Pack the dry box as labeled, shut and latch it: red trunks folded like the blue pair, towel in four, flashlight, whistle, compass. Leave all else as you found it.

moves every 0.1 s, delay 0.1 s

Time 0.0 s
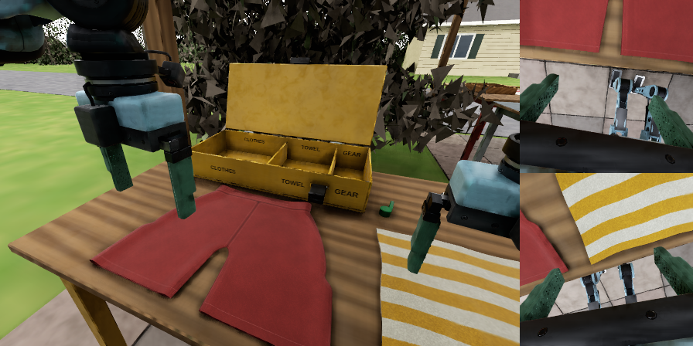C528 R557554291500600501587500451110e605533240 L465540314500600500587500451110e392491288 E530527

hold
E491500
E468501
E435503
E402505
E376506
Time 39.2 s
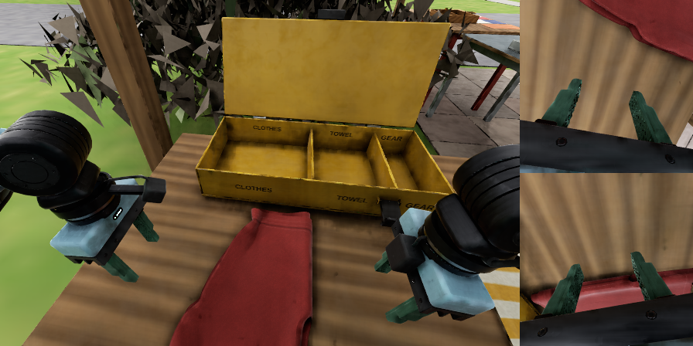C542 R547589286487599502487501401059e628549268 L452589298514599499487500401059e372540268 E500542

hold
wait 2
E500504
E500519
E500536
E500542
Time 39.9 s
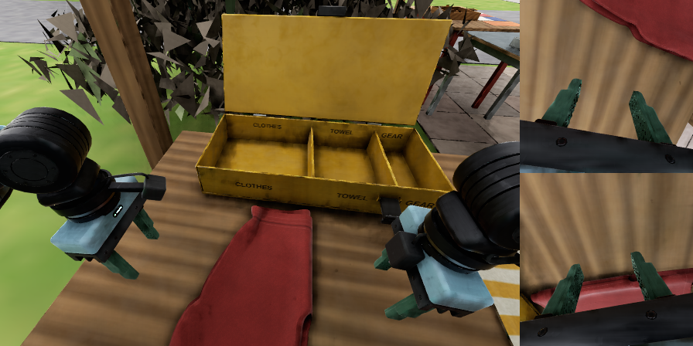C543 R547589286487599502487501401059e628549268 L452589298514599499487500401059e372540268 E500543

E500531
hold
hold
hold
hold
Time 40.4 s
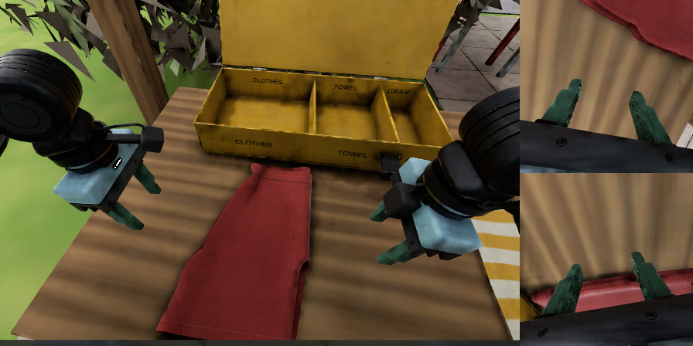C552 R547586289487599502487501401059e628546270 L452586301514599499487500401059e372537270 E500552

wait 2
R496501500 L504501500
R490502501 L509502499
R483504503 L516504498
R476505504 L522505497
R468506504 L529506496
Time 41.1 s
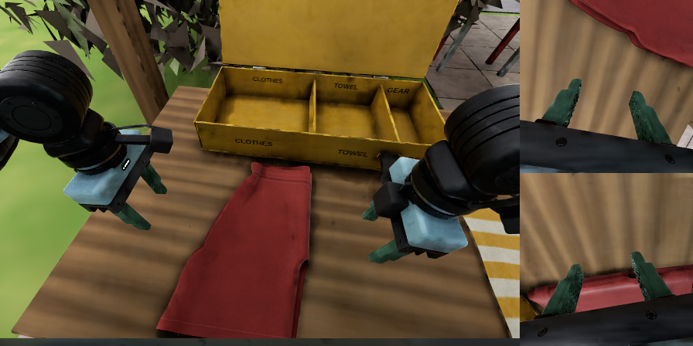C552 R543587289487599502487501401059e625547274 L456587300514599499487500401059e375538273 E500552

R462506505 L535507495
R460508505 L538509495e530501525
R461510505 L537511495
R465516505 L534516495
R471522504e474511513 L527523496
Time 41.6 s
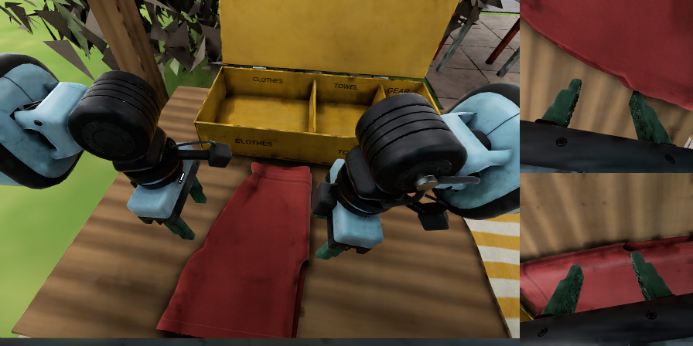C552 R523591291487599502487500401059e606551289 L474591298513599499487500401059e389539286 E500552

R484525502e487512505 L516526498
R495525501e498513498 L506525500
R500520500 L500519500
R501514500 L499513500
R501510500 L499509500
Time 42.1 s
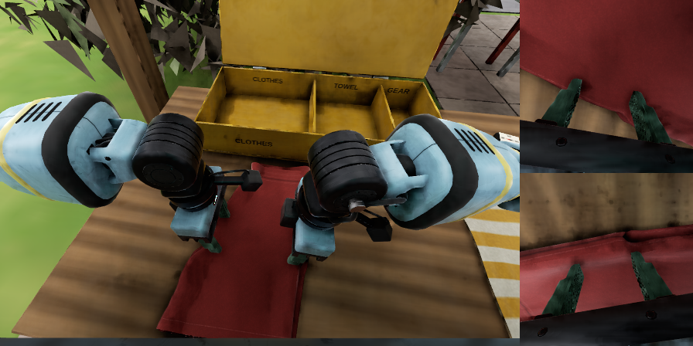C552 R515604293487599502487500401059e599558292 L482604297514599499487500401059e396546290 E500552

R500507500 L500507501
R500507500 L501507501
R500507500 L501507500
hold
hold
